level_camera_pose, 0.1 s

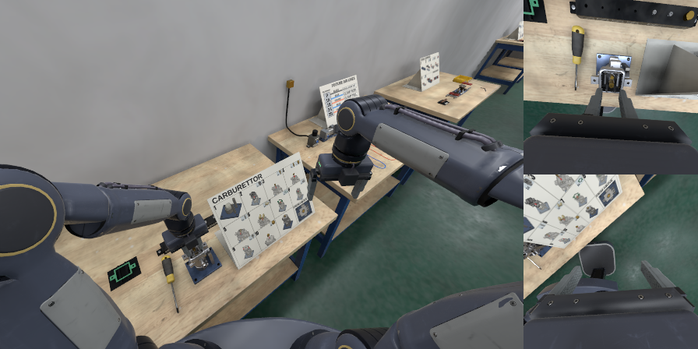R 188 402 349, 0 100 0, 100 0 6, 110. L -214 606 299, 0 100 0, 80 0 60, 30. Base. Camera 771, 0 69 73, 100 0 0
R547601337500600500600500506110 L446652325500600500580500560030 B500500500

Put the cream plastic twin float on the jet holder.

L445648327500600500580500560030
